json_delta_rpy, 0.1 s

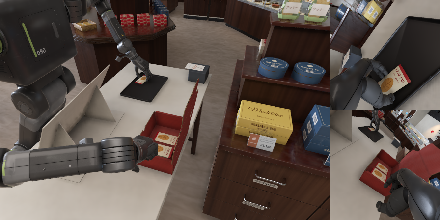R 479 -194 942, 0 10 -99, 3 99 10, 25, tips 15 19 124, 15 74 125, 6 44 75, -10 40 66, -22 39 60. L 206 504 820, 3 17 -99, -98 19 0, 49, tips 15 -14 124, 23 -78 125, 6 -79 125, -10 -40 64, -21 -40 57. Base. Camera 667 -560 1470, -22 75 -62, 96 29 1

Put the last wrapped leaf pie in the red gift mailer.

{"left": {"position": {"x": 0.4, "y": -0.2, "z": 3.9}, "grip": 0.34, "index": {"index_x": 0.5, "index_y": 2.2, "index_z": 0.5}, "middle": {"middle_x": 0.4, "middle_y": 0.9, "middle_z": -0.1}, "ring": {"ring_x": 0.0, "ring_y": 0.1, "ring_z": -1.1}}}
